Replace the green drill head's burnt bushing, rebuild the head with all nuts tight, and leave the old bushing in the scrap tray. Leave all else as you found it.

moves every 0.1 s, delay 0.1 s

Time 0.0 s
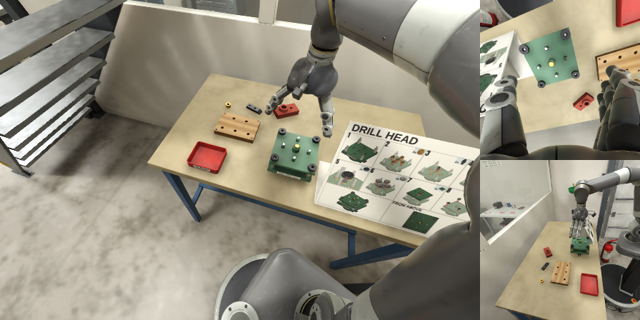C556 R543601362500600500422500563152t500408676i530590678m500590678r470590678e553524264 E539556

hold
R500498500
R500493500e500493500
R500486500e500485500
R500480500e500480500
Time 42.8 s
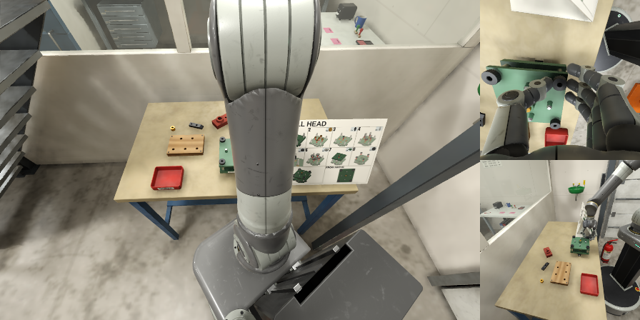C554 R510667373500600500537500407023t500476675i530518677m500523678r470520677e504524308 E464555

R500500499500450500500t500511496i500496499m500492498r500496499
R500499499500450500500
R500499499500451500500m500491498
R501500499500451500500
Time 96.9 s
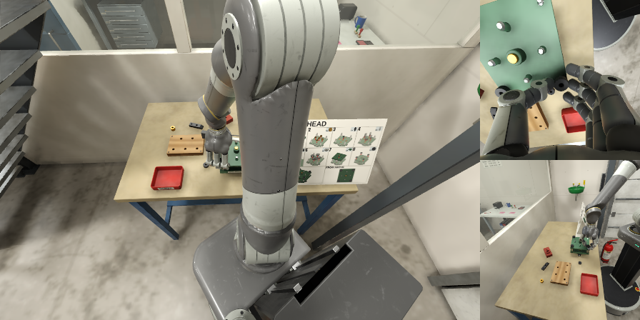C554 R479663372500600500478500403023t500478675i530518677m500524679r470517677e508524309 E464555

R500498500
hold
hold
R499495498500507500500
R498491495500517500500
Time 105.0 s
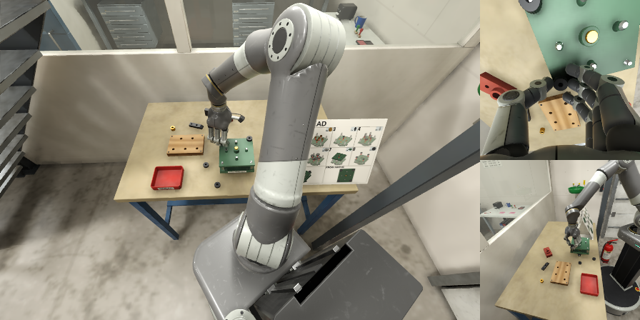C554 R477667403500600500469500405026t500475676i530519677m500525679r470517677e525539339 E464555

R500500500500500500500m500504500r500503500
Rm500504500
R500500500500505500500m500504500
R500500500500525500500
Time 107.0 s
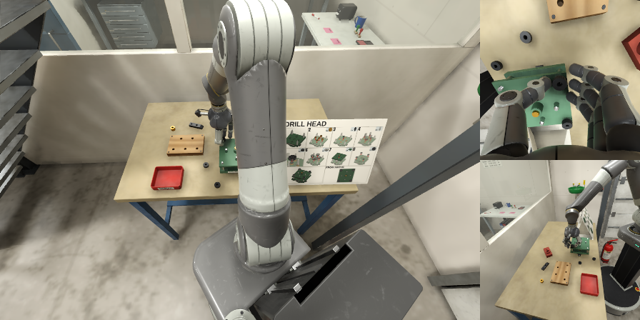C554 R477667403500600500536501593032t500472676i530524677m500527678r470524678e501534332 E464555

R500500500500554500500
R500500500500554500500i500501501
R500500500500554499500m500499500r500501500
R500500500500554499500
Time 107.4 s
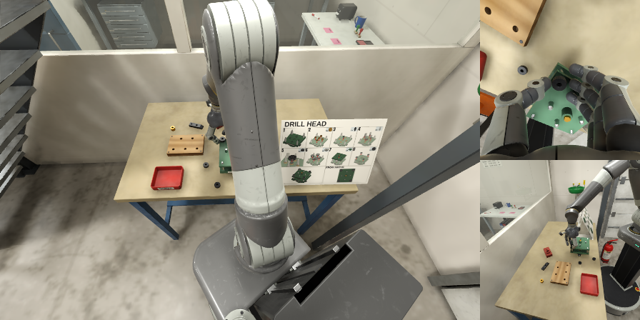C554 R477667403500600500597500526032t500472676i530525678m500527678r470524678e495534330 E464555

R500500500500554500500e490500496
R500500500500554500500r500501500
R500500500500554500500i500501500
R499500500500554499500
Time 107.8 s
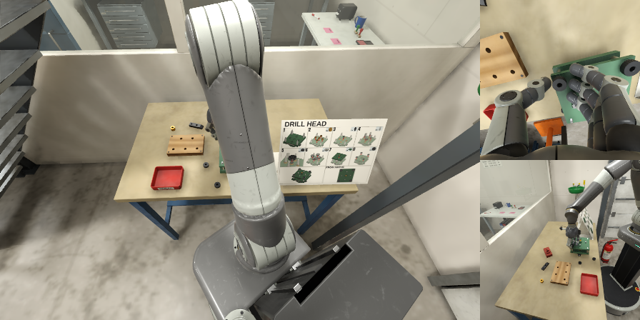C554 R477667403499600500589500454032t500472676i530525678m500527678r470525678e490534329 E464555

R500500499500554499500t500505500i500495500m500494500r500496500
R500500500500554500500i500495500
R500500500500549500500t500505500i500495500m500494500r500496500e489502497
R500500500500529500500t500501499i500500499m500499499r500501500
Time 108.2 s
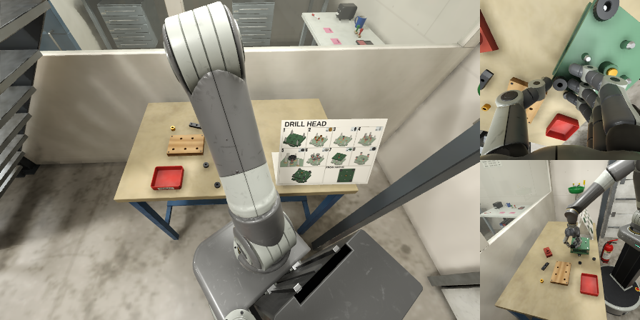C554 R477667403500600500527500404025t500475676i530522678m500523679r470522678e484535327 E464555

R500500500500504500500t500505498i500499499m500496498r500499499
R500500500500475500500t500509497i500497499m500494498r500497499
R500500500500454500500t500511496i500496499m500493498r500495499
R501500500501446500500
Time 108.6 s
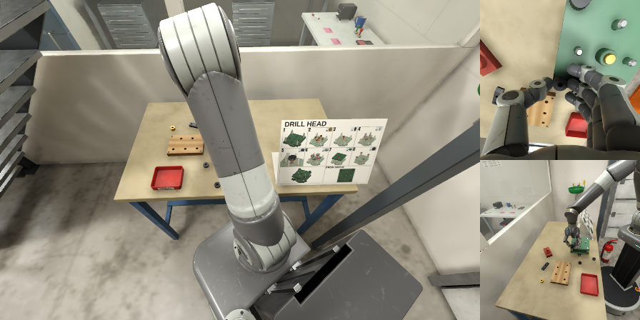C554 R477667403500600500546500411023t500477675i530519677m500523678r470520677e486535328 E464555

R501500500501445500500t500510496i500497499m500491497r500497499
R501500499500445500500t500510497m500491498
R501500500500446500500
R501499500500446500500
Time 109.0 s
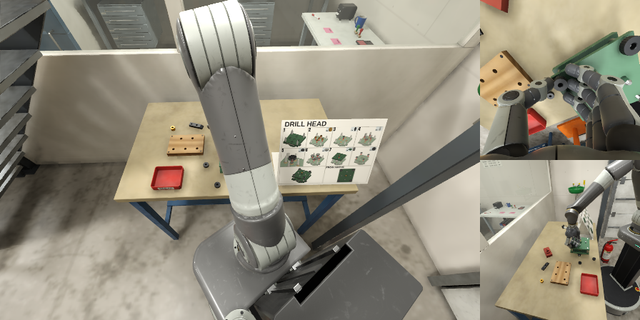C554 R477667403500600500594500465023t500477675i530517676m500523678r470517676e492534329 E464555

R502500500500446500500i500499500e516498504
R502500500500446500500m500491497
R502500500500446500500i500499500m500490497r500499500
R502500501500445500500
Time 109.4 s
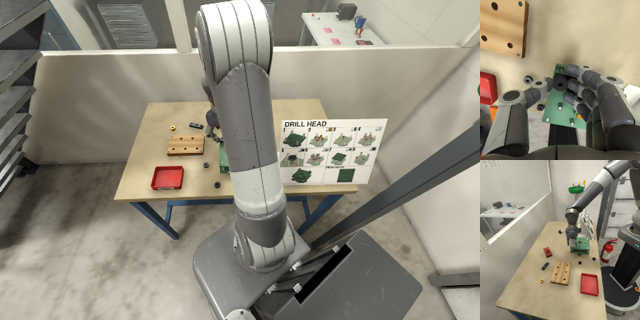C554 R477667403500600500589500546022t500477675i530516676m500523678r470517676e498534331 E464555

R502500501500445500500
R502500501500446501500
R501500501500446501500
R501500501500446500500
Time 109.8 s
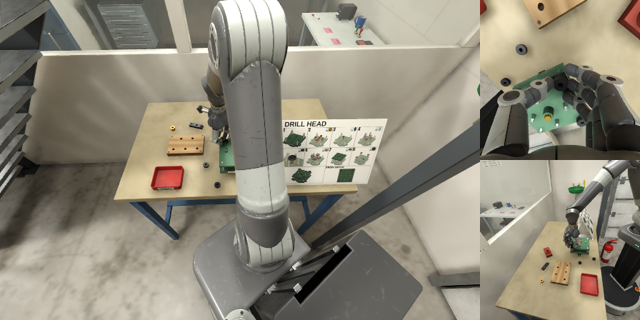C554 R477667403500600500515500599022t500477675i530515676m500523678r470516676e503534332 E464555

R501500502500445500500e516502506
R501500502500445500500
R501500502500446500500
R500500501500446500500
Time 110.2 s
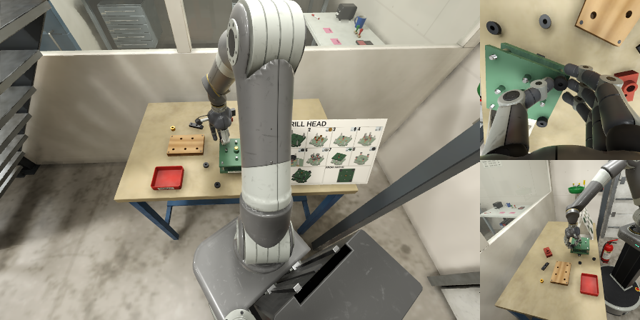C554 R477667403500600500445500583022t500477675i530515676m500523678r470516676e509534334 E464555

R500500501500446500500
R500500501500446500500
R500500501500445500500
R499500501500445500500
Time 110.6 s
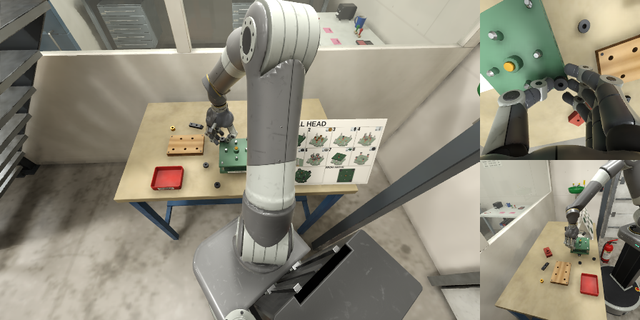C554 R478667403500600500401500515022t500477675i530515676m500523678r470516676e515535336 E464555

R499500501500446500500e516506507
R499501501500446500500
R499500500500446500500
R499500500500447500500
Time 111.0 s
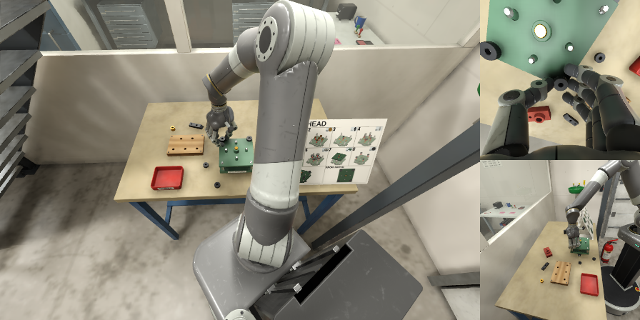C554 R477667403500600500430500429022t500478675i530515676m500523679r470516676e521538338 E464555

R499501500500451500500t500507498m500492498
R500500499500470500500t500502499m500497499
Rt500499500i500501500m500501500r500501500
Rt500498500i500502500m500502500r500502500
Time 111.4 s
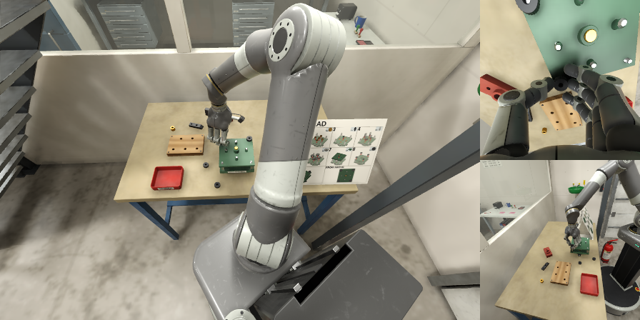C554 R477667403499600500469500405024t500477676i530515676m500524679r470516676e525539339 E464555

Rt500497500i500504500m500503500r500504500
Rt500497500i500504500m500504500r500504500
Rm500502500
R500500500500504500500
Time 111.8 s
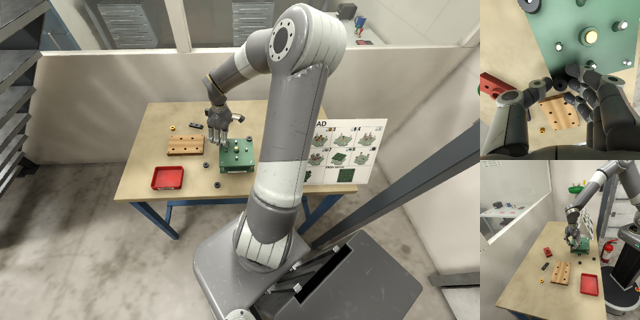C554 R478667403500600500469500405031t500473676i530519676m500528679r470520676e525539339 E464555

R500500500500523500500t500499500i500504501m500499500r500503501
R499500500500543500500t500499500i500505501r500504501
R500500500500552499500r500504501
R500500500500554499500i500503501m500499499r500503501
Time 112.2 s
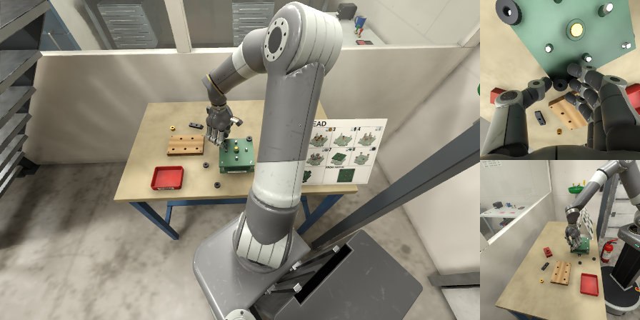C554 R477667403500600500431500428031t500473676i530523677m500527679r470523677e520537338 E464555

R500500500500555500500i500502501r500502501e489496496
R500499500500555500500
R501500500500554500500
R500500500500554500500i500501500
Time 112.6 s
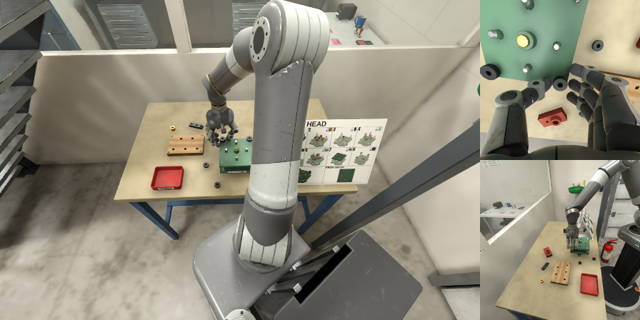C554 R477667403500600500401500513030t500472676i530525678m500526678r470525678e514536336 E464555

R500500500500554500500r500501500
R500499500500554500500
R500500500500554500500
R500500500500555500500
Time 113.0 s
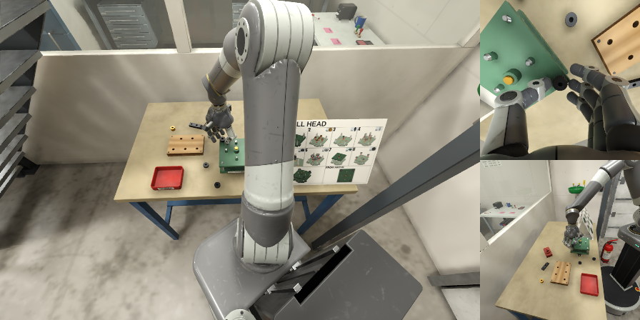C554 R477667403500600500444500583030t500472676i530526678m500526678r470526678e508535334 E464555

R500500500500554500500
R500500500500554500500
R500500500500554500500e490499496
R500499500500554500500
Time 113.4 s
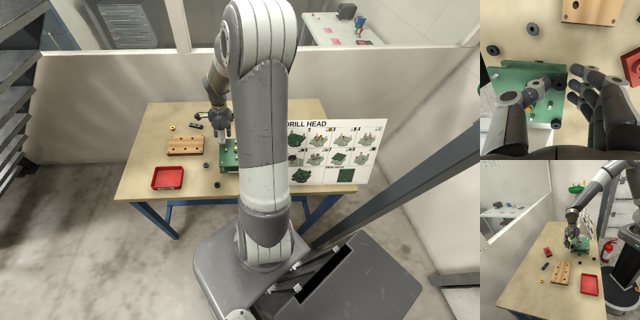C554 R477667403500600500514501599030t500472676i530526678m500526678r470526678e503534332 E464555

R500499500500554500500
R500500500500554499500
R500501500500554499500
R500500500500554500500
